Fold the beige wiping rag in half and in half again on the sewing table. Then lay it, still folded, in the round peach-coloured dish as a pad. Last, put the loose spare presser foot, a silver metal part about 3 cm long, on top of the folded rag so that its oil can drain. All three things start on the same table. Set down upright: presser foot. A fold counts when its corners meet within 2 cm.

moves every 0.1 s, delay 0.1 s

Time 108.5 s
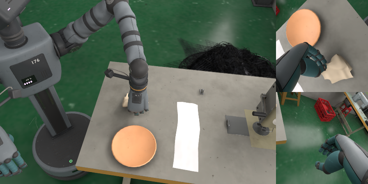C550 R412658315500600500560500420028t515525624i521568625m504568625r488568622l472571609e337635317 L498679382506585552509448585000t516458623i521444626m504444625r487449622l472447609e482598435

L498495470490500501500
L498496467490500501500
L499498467489500501500
L499500467489500501500
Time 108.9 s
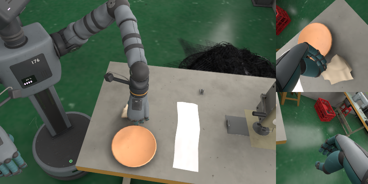C550 R412658315500600500560500420028t515525624i521568625m504568625r488568622l472571609e337635317 L498677367504592538510461592000t516458623i521444626m504444625r487449622l472447609e483600431

L498502467490500501500
L498504466490500501500
L499505467489500501500
L499506469489500501500
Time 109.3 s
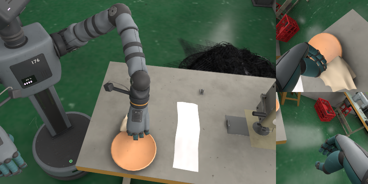C550 R412658315500600500560500420028t515525624i521568625m504568625r488568622l472571609e337635317 L498679352502597524511476597000t516458623i521444626m504444625r487449622l472447609e484603424

L499508472490500501500
L499510475490500501500e507518489
L499510478e508522489
L499510481e507525487
